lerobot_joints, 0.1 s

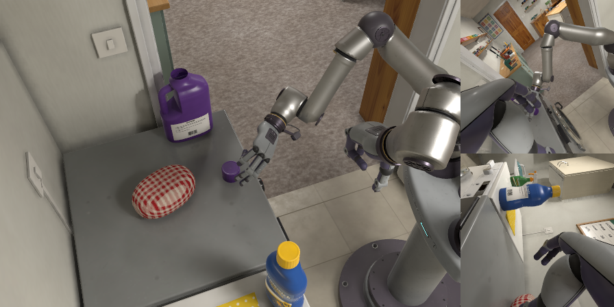R joints -6 38 110 -57 -39 -30, 666 -61 961, 76 22 -61, 6 92 40, 80, tips 17 3 137, 27 100 138, 5 99 138, -11 31 88. L joints -21 21 36 13 107 -54, 428 187 1265, 4 -1 -100, -21 98 -2, 74, tips 17 -6 137, 27 -96 138, 5 -96 138, -11 -30 88. Camera 703 725 2013, -1 -63 -78, -100 7 -5
{"right_j1.pos": -6.2, "right_j2.pos": 38.4, "right_j3.pos": 109.8, "right_j4.pos": -56.5, "right_j5.pos": -38.6, "right_j6.pos": -29.8, "right_grip.pos": 76, "right_thumb_x.pos": 16.6, "right_thumb_y.pos": 3.4, "right_thumb_z.pos": 136.6, "right_index_x.pos": 26.9, "right_index_y.pos": 99.9, "right_index_z.pos": 138.5, "right_middle_x.pos": 5.5, "right_middle_y.pos": 99.4, "right_middle_z.pos": 137.5, "right_ring_x.pos": -10.9, "right_ring_y.pos": 31.1, "right_ring_z.pos": 88.2, "left_j1.pos": -20.8, "left_j2.pos": 21.4, "left_j3.pos": 35.8, "left_j4.pos": 12.8, "left_j5.pos": 107.4, "left_j6.pos": -53.9, "left_grip.pos": 70, "left_thumb_x.pos": 16.7, "left_thumb_y.pos": -6.2, "left_thumb_z.pos": 136.6, "left_index_x.pos": 26.6, "left_index_y.pos": -96.2, "left_index_z.pos": 138.2, "left_middle_x.pos": 5.5, "left_middle_y.pos": -96.4, "left_middle_z.pos": 137.5, "left_ring_x.pos": -10.9, "left_ring_y.pos": -30.5, "left_ring_z.pos": 88.0}

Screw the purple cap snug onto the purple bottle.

{"right_j1.pos": -5.7, "right_j2.pos": 38.1, "right_j3.pos": 112.3, "right_j4.pos": -50.7, "right_j5.pos": -40.1, "right_j6.pos": -45.1, "right_grip.pos": 76, "right_thumb_x.pos": 16.6, "right_thumb_y.pos": 2.6, "right_thumb_z.pos": 136.8, "right_index_x.pos": 26.9, "right_index_y.pos": 100.1, "right_index_z.pos": 138.5, "right_middle_x.pos": 5.5, "right_middle_y.pos": 100.3, "right_middle_z.pos": 138.0, "right_ring_x.pos": -10.8, "right_ring_y.pos": 31.2, "right_ring_z.pos": 88.4, "left_j1.pos": -20.8, "left_j2.pos": 21.4, "left_j3.pos": 35.8, "left_j4.pos": 12.8, "left_j5.pos": 107.4, "left_j6.pos": -53.9, "left_grip.pos": 70, "left_thumb_x.pos": 16.7, "left_thumb_y.pos": -6.5, "left_thumb_z.pos": 136.6, "left_index_x.pos": 26.2, "left_index_y.pos": -96.5, "left_index_z.pos": 138.2, "left_middle_x.pos": 5.5, "left_middle_y.pos": -97.3, "left_middle_z.pos": 138.2, "left_ring_x.pos": -10.9, "left_ring_y.pos": -30.1, "left_ring_z.pos": 87.7}
